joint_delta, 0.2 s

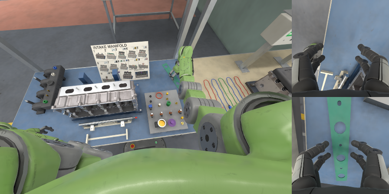R joints 16 41 3 49 142 114 21, 622 -350 17, 0 0 -100, -27 96 0, 56, tips 18 -36 146, 18 36 147, -18 36 147, -18 -36 147. L joints 68 -10 49 73 120 148 -113, 232 570 67, 0 0 -100, 96 27 0, 88, tips 18 52 147, 18 -52 147, -18 -52 147, -18 52 147. Torso joints 642. Base. Camera 96 -8 748, 45 -6 -89, -14 -99 0

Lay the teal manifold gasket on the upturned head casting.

R500503494494507487507500t500500500i500500500m500500500r500500500 L500500500500500500500501t500500500i500500500m500500500r500500500 B500500500
